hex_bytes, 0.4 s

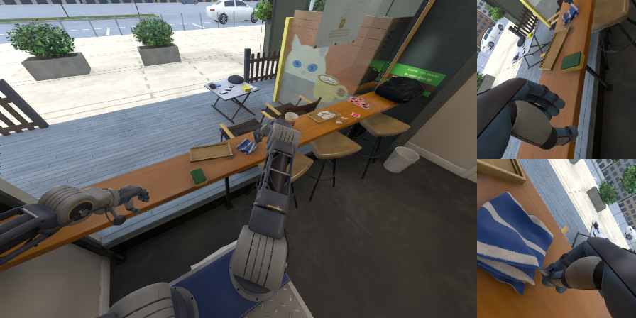R 124 678 822, 3 100 8, -59 -5 81, 0, tips 11 36 105, 18 39 105, 3 39 106, -10 38 102. L -344 516 277, 0 100 0, -23 0 -97, 28, tips 12 -19 104, 18 -60 105, 3 -59 105, -10 -60 102. Head -28 46. Camera 713, 0 72 70, 100 0 0

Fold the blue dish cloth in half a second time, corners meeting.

7FE7EC7F26C18377C2FFF800800800800800800800800800800800800800800800800800800A70800800800800800800800800800800800800800800
